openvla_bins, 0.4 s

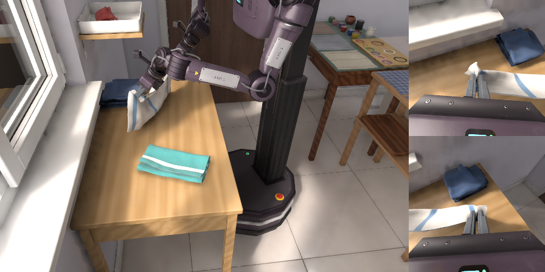R -148 -347 1389, -63 46 62, 29 -60 74, 5. L -249 -165 1169, -58 49 65, 32 -60 73, 4. Base. Camera 1577, 0 -77 -64

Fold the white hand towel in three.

149 150 137 126 134 121 15 147 150 137 126 133 120 0 128 128 128
